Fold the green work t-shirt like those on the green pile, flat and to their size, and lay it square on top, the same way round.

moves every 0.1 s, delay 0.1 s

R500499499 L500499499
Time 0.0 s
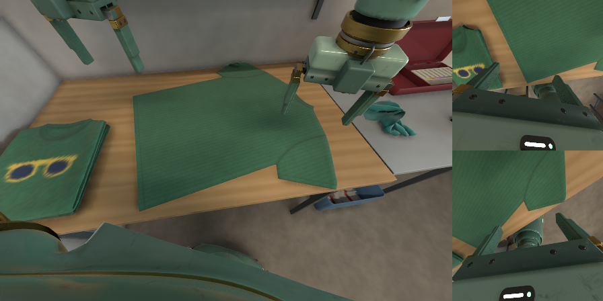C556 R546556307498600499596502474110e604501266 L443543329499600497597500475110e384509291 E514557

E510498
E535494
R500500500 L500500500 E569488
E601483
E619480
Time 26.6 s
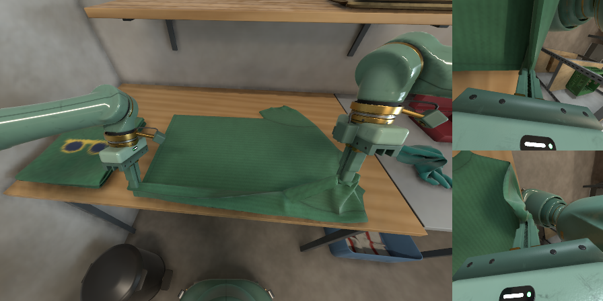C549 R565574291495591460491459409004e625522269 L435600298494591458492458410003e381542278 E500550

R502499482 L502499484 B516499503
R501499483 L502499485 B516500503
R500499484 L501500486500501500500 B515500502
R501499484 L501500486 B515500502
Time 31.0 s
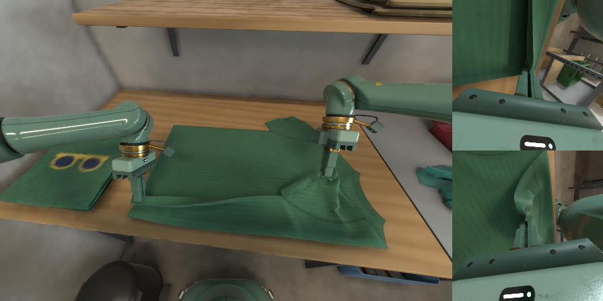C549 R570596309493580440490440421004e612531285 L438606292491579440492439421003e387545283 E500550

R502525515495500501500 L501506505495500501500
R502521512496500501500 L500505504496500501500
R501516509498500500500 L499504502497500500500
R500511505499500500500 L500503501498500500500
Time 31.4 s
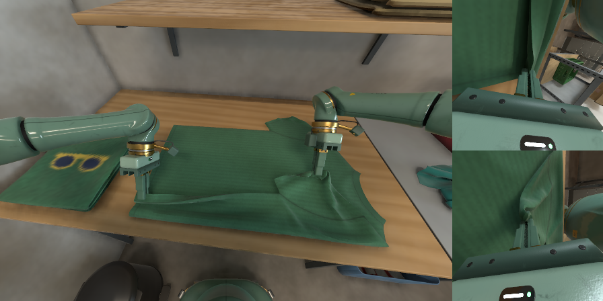C549 R571605315492576435491435425004e605537291 L438608294490575435492434425003e390547286 E500550

R500506502
L500500500499500500500
hold
hold
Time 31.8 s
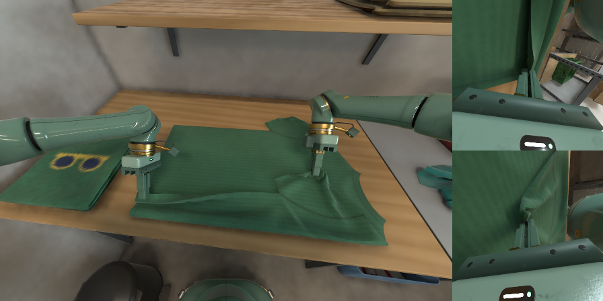C549 R571607315492576435491435425004e604538292 L438609295491574434492433426003e390547287 E500550

hold
hold
L500500500
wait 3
R500500501
R500500503
R500501504
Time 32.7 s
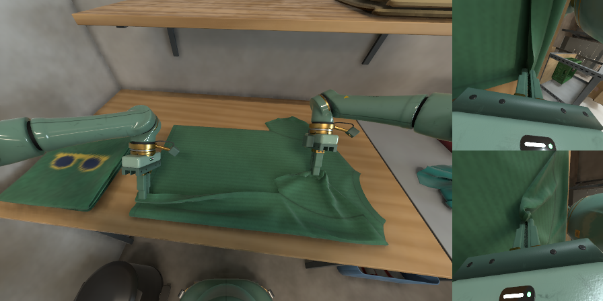C549 R571607316492576435491435425004e604538292 L438609295491574434492433426003e391547287 E500550

R500501503
R500500502
hold
hold
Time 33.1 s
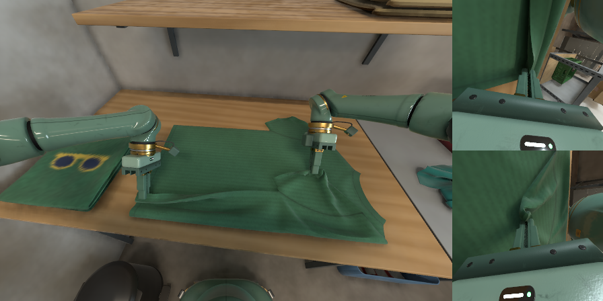C549 R571607317492576435491435425004e602538293 L438609295491574434492433426003e391547287 E500550

hold
R500499499500500500516 L500499499500500500517
hold
hold
hold
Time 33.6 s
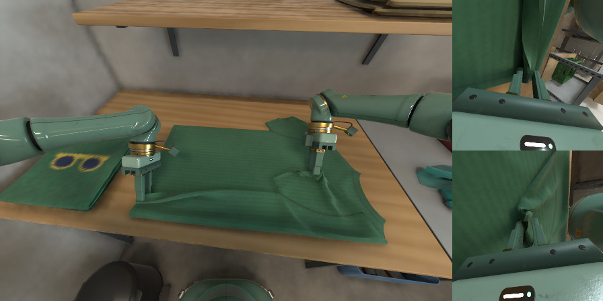C549 R571607317492576435491435425020e603538293 L438609295491574434492433426020e391547287 E500550

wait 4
R500500501 L500500501
R500500503 L501500503
R501500507 L501499506501500500500
R501499511501500500500 L501499510
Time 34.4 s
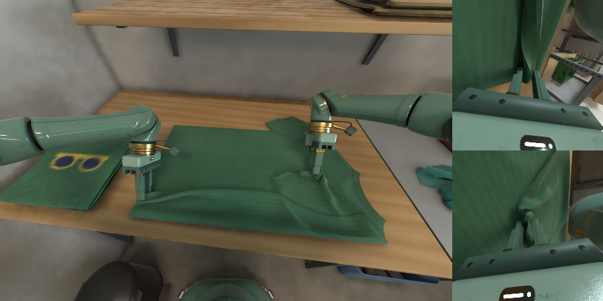C549 R571607318492576435491435425020e601538293 L439609295491574433492433426020e391547287 E500550

R501499514 L501499513502500500500
R502499515502500500500 L501499515
R502499515 L501499516502500500500
R502498514502500499500 L502499516
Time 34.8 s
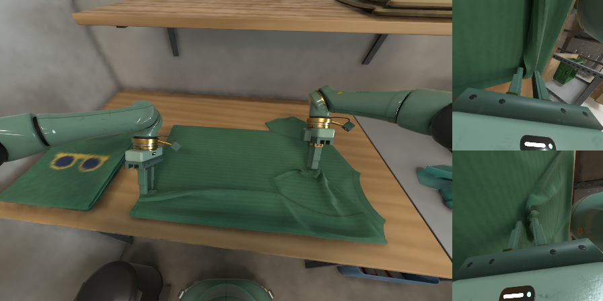C549 R572607324492577436491436424020e596539296 L439608301491575435492434425020e394547290 E500550

R501497514505500499500 L502497516504501500500
R501495516511500499500 L502495517509501499500
R502492516515500498500 L502491518513500499500
R502486516516500498500 L502486519514500498500
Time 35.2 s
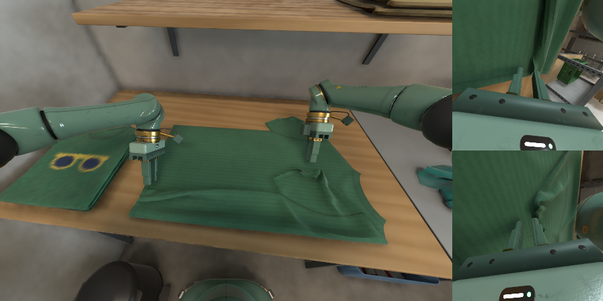C549 R572606330493583445490444418020e597537296 L440607308491581442491441420020e395545290 E500550

R502482516516500498500 L503482519513500498500
R502480515516500499500 L502480518512500499500
R501481512513500499500 L502482515511500499500
R500485508509500499500 L501486511508500499500
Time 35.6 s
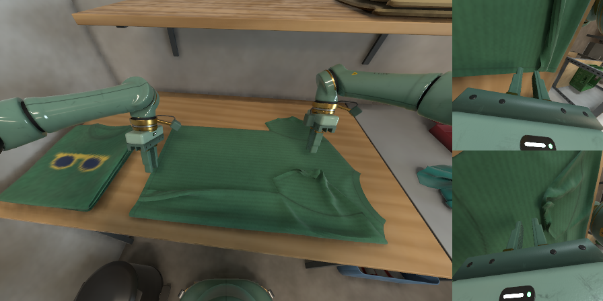C549 R573598337495593465489464407020e603531292 L441600316492590458490457410020e393541289 E500550

R500491505505500499500 L501492507504500500500
R500496502503500500500 L501496503502500500500
hold
hold
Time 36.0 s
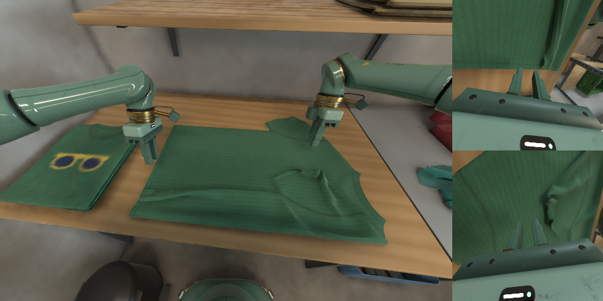C549 R573595338496596471489471405020e605529291 L441597319493593463490462408020e393540289 E500550

hold
R500500494501500500494 L499500495501500500494
R500500487503500500500 L498500488503500500500
R500500478507500499495 L497500480505500499494
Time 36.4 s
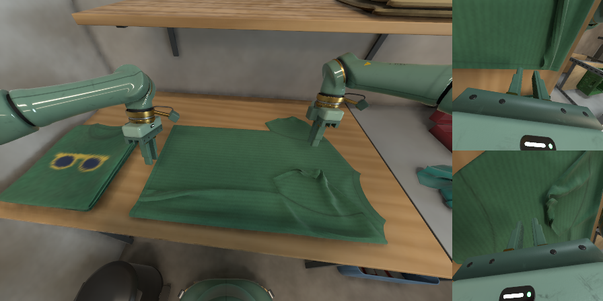C550 R573596337496596472489472405014e607529288 L441597318493593464490463407014e391540288 E500550

R499500471510500499500 L496501475507500499495
R499501467511500499497 L495503471508500499496
R499502466512500499500 L495505470509500499497
R499502467513500499500 L496506471509500499500
